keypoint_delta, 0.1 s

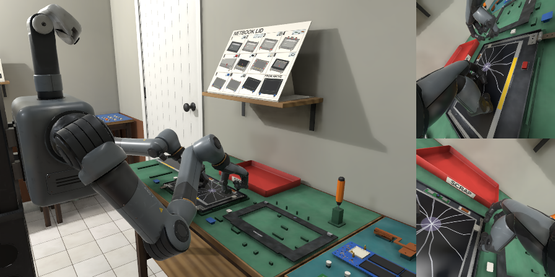R 89 470 1020, 3 100 1, 90 -3 43, 12, tips 17 26 108, 26 67 109, 6 43 74, -13 40 66. L -58 496 1130, 3 100 0, -99 3 11, 12, tips 17 -26 107, 26 -67 109, 6 -43 75, -13 -40 67. Base. Camera 502, 0 25 97, 100 2 0

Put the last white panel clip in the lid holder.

R504519511496500500504499504t501499500i500500500m500500500r500500500 L500508501496499501505499500t499501502i500500500m500500500r500500500 B500500500
